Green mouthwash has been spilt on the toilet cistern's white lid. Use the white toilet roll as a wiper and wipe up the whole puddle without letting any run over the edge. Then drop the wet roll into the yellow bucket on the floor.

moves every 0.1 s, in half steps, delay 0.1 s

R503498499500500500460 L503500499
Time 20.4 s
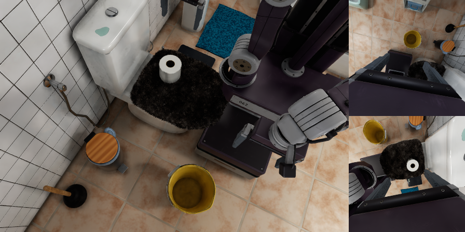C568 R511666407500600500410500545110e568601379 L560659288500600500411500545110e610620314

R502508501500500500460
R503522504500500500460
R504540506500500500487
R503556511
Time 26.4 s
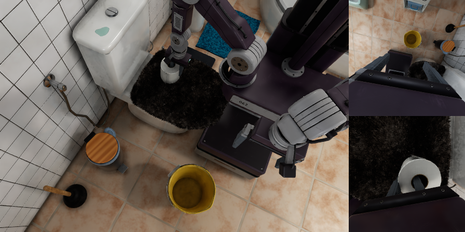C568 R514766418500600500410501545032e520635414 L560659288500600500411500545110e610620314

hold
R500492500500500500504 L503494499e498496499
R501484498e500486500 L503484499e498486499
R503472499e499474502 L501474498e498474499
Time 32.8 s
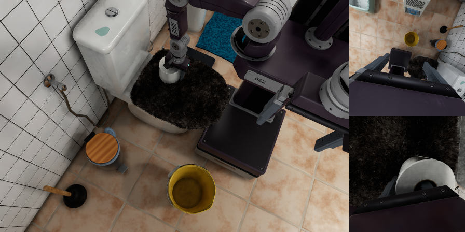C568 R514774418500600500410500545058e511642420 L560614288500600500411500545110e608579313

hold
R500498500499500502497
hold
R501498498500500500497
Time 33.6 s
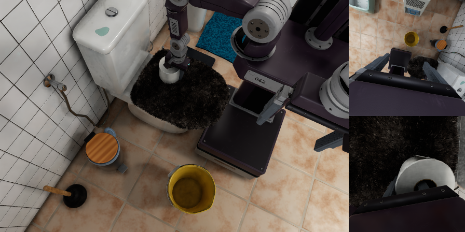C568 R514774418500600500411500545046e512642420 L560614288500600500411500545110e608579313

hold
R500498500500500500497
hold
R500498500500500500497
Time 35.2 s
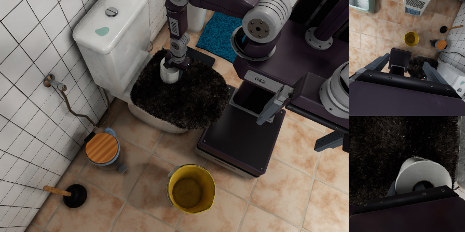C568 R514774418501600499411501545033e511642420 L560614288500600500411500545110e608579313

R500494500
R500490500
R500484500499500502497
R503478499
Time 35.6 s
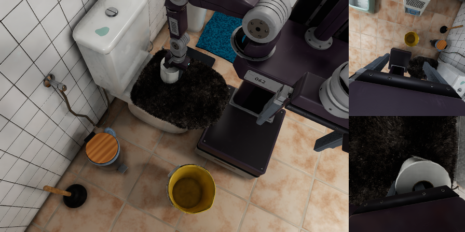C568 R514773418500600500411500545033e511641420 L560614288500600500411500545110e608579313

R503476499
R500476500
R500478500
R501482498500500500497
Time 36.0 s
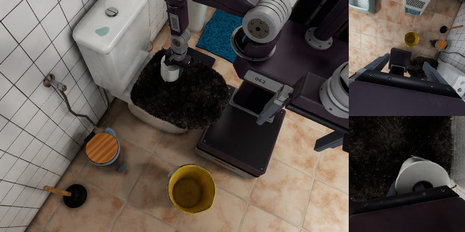C568 R514768418500600500411500545032e511636420 L560614288500600500411500545110e608579313

R500488500
hold
hold
hold
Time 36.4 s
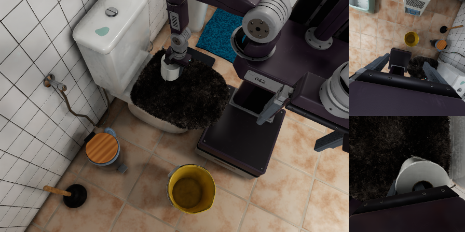C568 R514767418500600500411500545032e511635420 L560614288500600500411500545110e608579313

hold
hold
hold
hold
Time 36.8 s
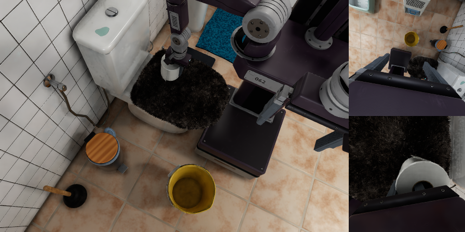C568 R514767418500600500411500545032e511635420 L560614288500600500411500545110e608579313

R500492500
R498482499
R496472498
R492466498
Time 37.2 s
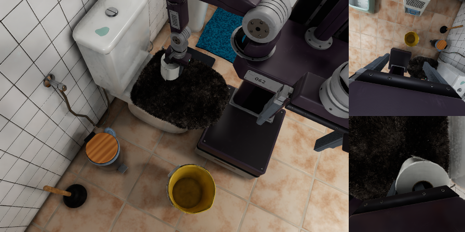C568 R514763418500600500410500545032e510632420 L560614288500600500411500545110e608579313

R492456498
R493448496
R488440496500500500497
R487432495
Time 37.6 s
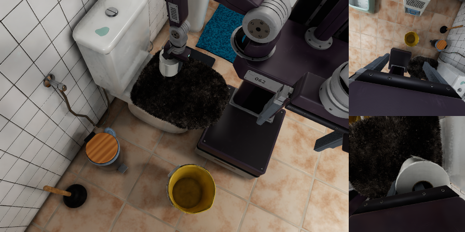C568 R511753417500600500411500545032e510621418 L560614288500600500411500545110e608579313

R485430494
R484430496
R484430496
R484430496
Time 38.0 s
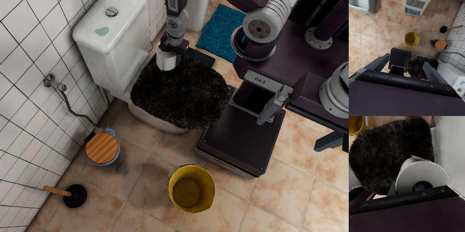C568 R508738416500600500411500545032e511606414 L560614288500600500411500545110e608579313

R482430495
R482430495
R483430494
R480430494
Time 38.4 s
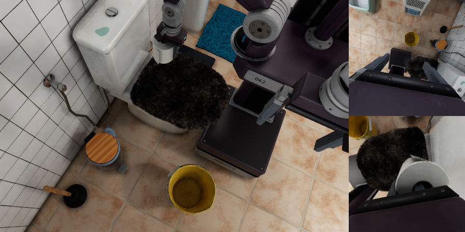C568 R504723415500600500411500545032e516592408 L560614288500600500411500545110e608579313

R480432494
R479432494
R476434494
R473434495
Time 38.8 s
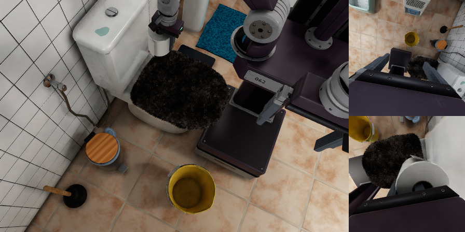C568 R499708414500600500411500545032e522581402 L560614288500600500411500545110e608579313

R469436495
R467438494
R462438494
R457440496
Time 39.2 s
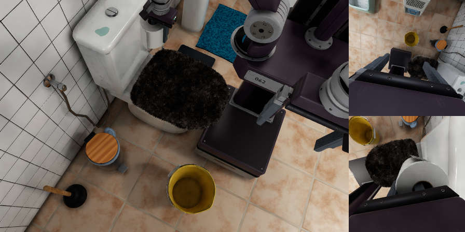C568 R491695413500600500411500545032e527575397 L560614288500600500411500545110e608579313

R451448495
R448458496
R445470499
R441478501
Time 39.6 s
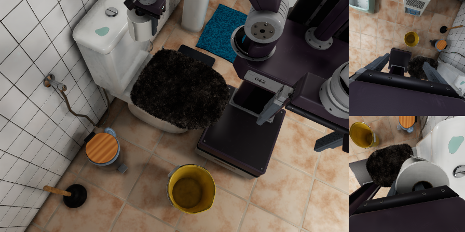C568 R480685412500600500411500545032e525575395 L560614288500600500411500545110e608579313

R444484505
R448488505
R453492503
R462494503
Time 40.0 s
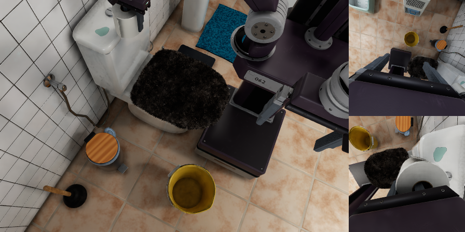C568 R468683413500600500411500545032e520581396 L560614288500600500411500545110e608579313

R471496503
R480496503
R490498502
hold
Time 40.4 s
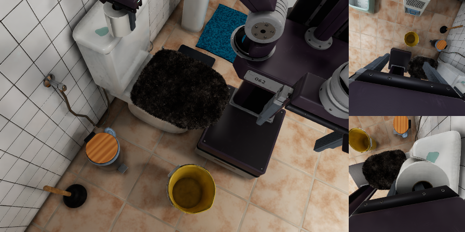C568 R463683414500600500411500545032e517584396 L560614288500600500411500545110e608579313

hold
hold
hold
R494496499
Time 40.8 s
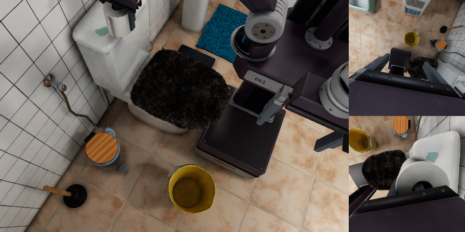C568 R463683414500600500411500545032e517584396 L560614288500600500411500545110e608579313

R486498497
R478500495
R471502494
R469504495
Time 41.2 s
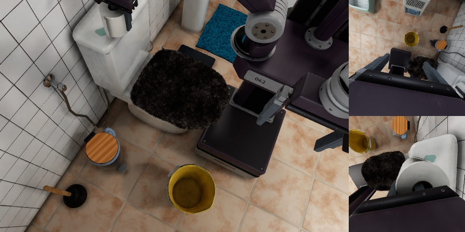C568 R458683413500600500411500545032e514588396 L560614288500600500411500545110e608579313

R468506497
R466510496
R468512497
R472516497
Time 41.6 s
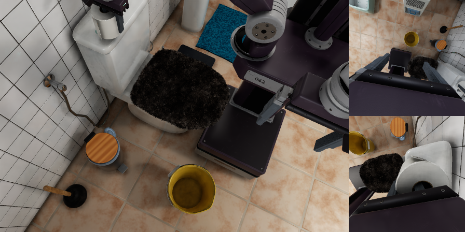C568 R451686412500600500411500545032e509595396 L560614288500600500411500545110e608579313

R477518497
R484516496
R489510499
hold
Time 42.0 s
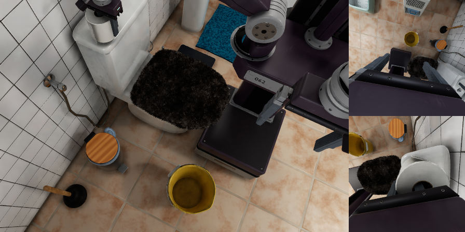C568 R447690411500600500411500545032e506601396 L560614288500600500411500545110e608579313

hold
hold
R503498499
hold
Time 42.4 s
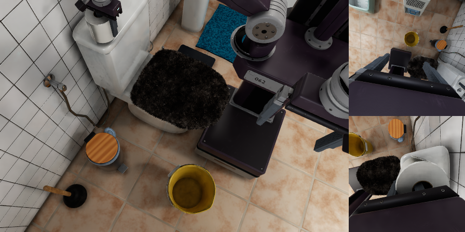C568 R447690411500600500411500545032e506601396 L560614288500600500411500545110e608579313

R502502501
R501506503
R500508504
R502508505
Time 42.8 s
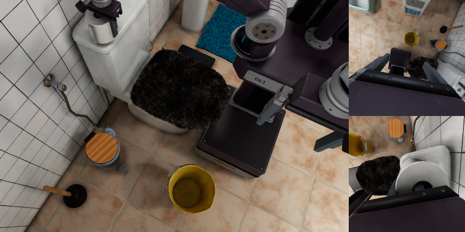C568 R446692412500600500411500545032e505603396 L560614288500600500411500545110e608579313

R501508503
R502506501
R500504500
R503504499
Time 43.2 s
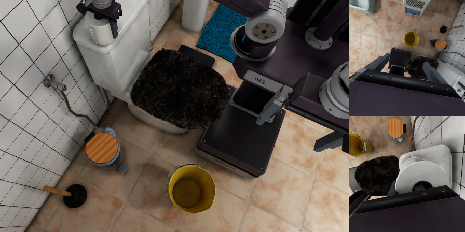C568 R446693412500600500411500545032e505604396 L560614288500600500411500545110e608579313

R503504499
hold
R503504499
hold
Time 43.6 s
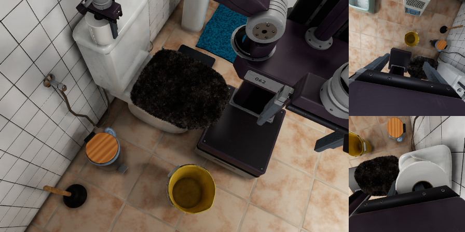C568 R446694412500600500411500545032e504604396 L560614288500600500411500545110e608579313

hold
R500504500
R497504501
R492504503
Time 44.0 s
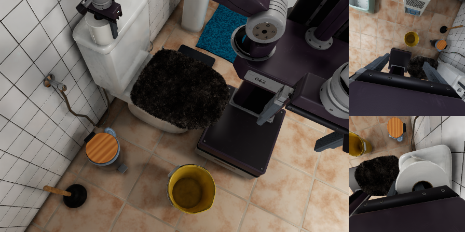C568 R446694412500600500411500545032e504605396 L561614288500600500411500545110e608579313

R487504503
R487504503
R486504502
R487504504
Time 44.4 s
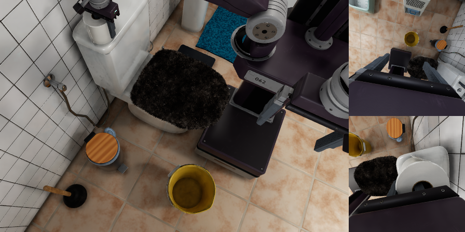C568 R443694413500600500411500545032e503610397 L560614288500600500411500545110e608579313

R488504505
R492504507
R495504509
R503504513
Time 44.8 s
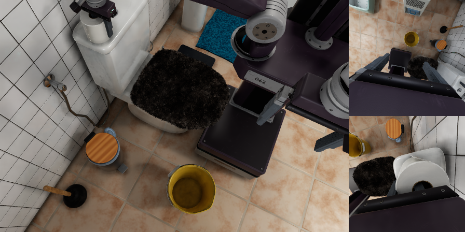C568 R441694414500600500411500545032e502615397 L560614288500600500411500545110e608579313

R509504514
R512504513
R515504510
R516504508
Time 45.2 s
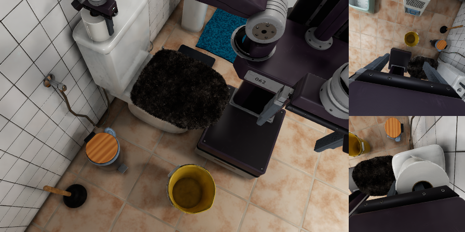C568 R442694416500600500411500545032e503612399 L560614288500600500411500545110e608579313

R516504504
R515504501
R516504499
R515504497
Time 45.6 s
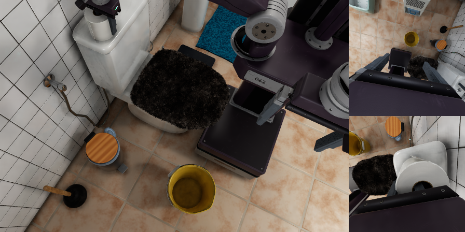C568 R445694417499600500411499545032e504608399 L560614288500600500411500545110e608579313

R513504493
R510504489
R509504487
R507504486
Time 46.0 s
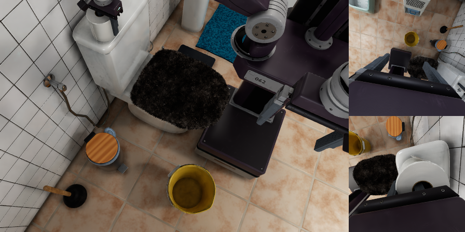C568 R447694415500600500410500545032e505605398 L560614288500600500411500545110e608579313

R504504484
R501504480
R499504479
R497504480
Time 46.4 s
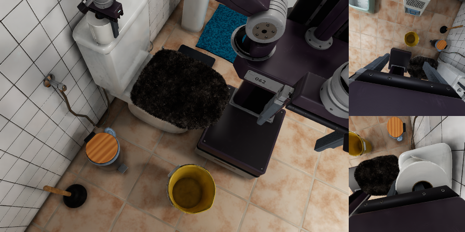C568 R447694412500600500410500545032e505604396 L561614288500600500411500545110e608579313

R495504484
R492504485500500500497
R490504484
R489504486
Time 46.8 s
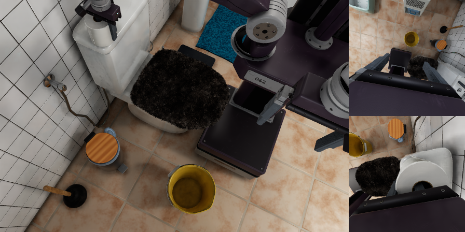C568 R445694409500600500410500545031e504605395 L561614288500600500411500545110e608579313

R490504488
R488504492
R487504495
R487504498
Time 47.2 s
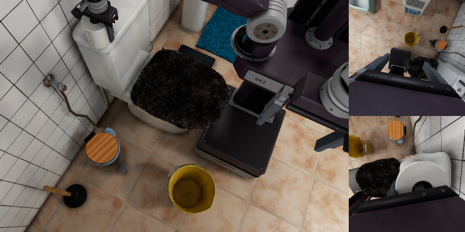C568 R442694408500600500410500544031e502609394 L560614288500600500411500545110e608579313

R491504500
R492504503
R492504507
R493504510
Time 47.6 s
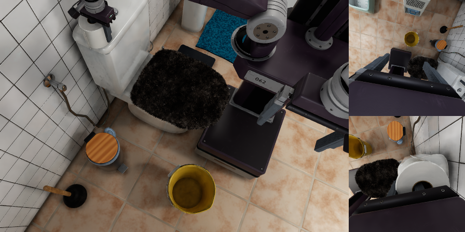C568 R440694408500600500410500544031e501613394 L560614288500600500411500545110e608579313

R496504512
R497504514
R501504516
R503504517
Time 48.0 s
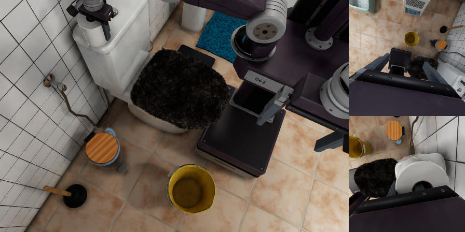C568 R439694411500600500410500545031e501617396 L560614288500600500411500545110e608579313

R506504519
R509504518
R510504516
R511504517
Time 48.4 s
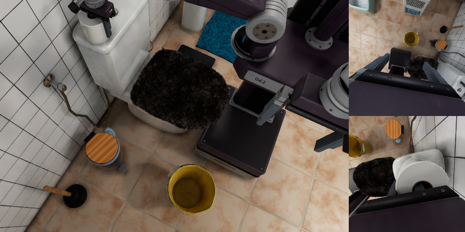C568 R440694414500600500410500545031e501616397 L560614288500600500411500545110e608579313

R512504515
R509504509
L502498501
R504504502
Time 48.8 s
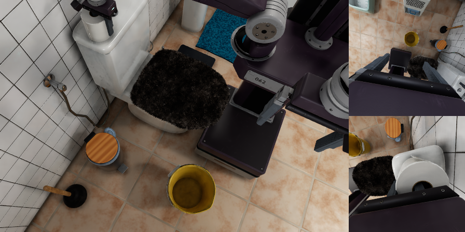C568 R442694416500600500411500545031e502614398 L560614288500600500411500545110e608580313

hold
R505504503
R508504506
R512504508
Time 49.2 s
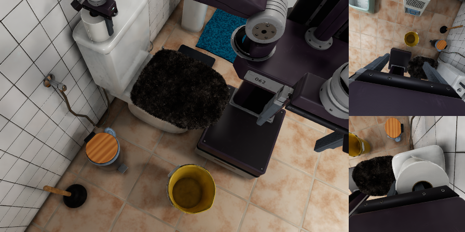C568 R442694416500600500410500545031e502613398 L560614287500600500411500545110e608580313

R514504507
R517504506
R517504502
R516504499
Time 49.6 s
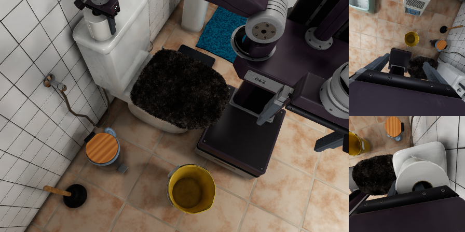C568 R444694417500600500410500545031e504609399 L560614288500600500411500545110e608580313

R515504497
R514504494
R512504490
R509504487
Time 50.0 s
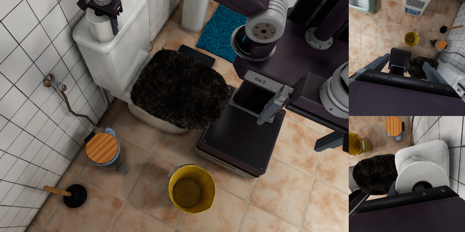C568 R446694416500600500410500545031e505605398 L560614288500600500411500545110e608580313

R506504485
R504504484
R502504483
R500504482
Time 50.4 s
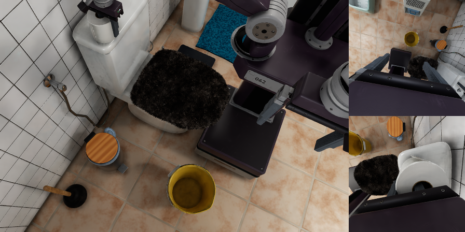C568 R447694413500600500410500545031e505604397 L560614288500600500411500545110e608580313

R497504480
R495504479
R493504483
R492504485
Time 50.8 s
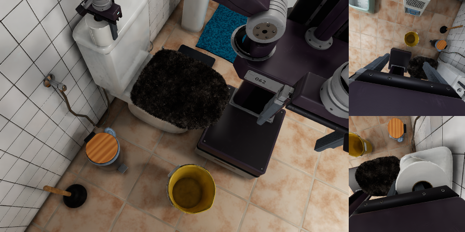C568 R446694410500600500410500545031e504605395 L560614288500600500411500545110e608580313

R491504486
R488504489
R488504492
R489504495
